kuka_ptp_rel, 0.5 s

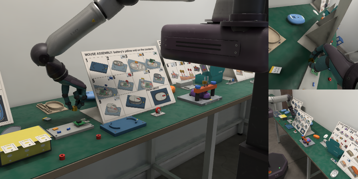R joints -8 90 48 62 95 -86 -24, 566 185 870, 1 0 -100, 5 -100 0, 14, tips 16 32 124, 24 60 125, 6 62 126, -10 40 63, -21 39 57. Torso joints 870. Base. Camera -277 608 1187, 73 -63 -27, -65 -76 1

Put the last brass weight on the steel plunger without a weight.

PTP_REL {A1 10.02, A2 -10.09, A3 1.13, A4 21.41, A5 0.84, A6 0.74, A7 7.27}
GRIP(0.3)
SET_thumb({thumb_x -0.1, thumb_y 4.8, thumb_z -1.4})
SET_index({index_x -0.4, index_y -1.2, index_z -0.2})
SET_middle({middle_x -0.2, middle_y -2.1, middle_z -0.7})
SET_ring({ring_x 0.1, ring_y 0.4, ring_z -4.1})
SET_little({little_x 0.3, little_y 0.5, little_z -4.2})
